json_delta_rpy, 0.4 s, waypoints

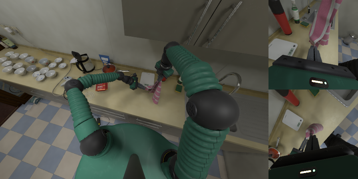R 536 -59 389, 10 0 -100, -66 -75 -6, 2. L 555 44 203, 17 -76 -63, -99 -15 -8, 2. Base. Camera 101 19 913, 50 13 -86, 25 -97 0

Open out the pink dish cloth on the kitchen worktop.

{"right": {"position": {"x": 21.4, "y": -12.2, "z": -8.4}, "rotation": {"roll": -5.6, "pitch": -3.2, "yaw": 24.9}, "grip": 0.01}, "left": {"position": {"x": 18.4, "y": 24.8, "z": 34.7}, "rotation": {"roll": 10.6, "pitch": -3.3, "yaw": -3.0}, "grip": 0.00}, "base": {"forward": 0.0, "left": -0.1, "turn_left": 0.0}}
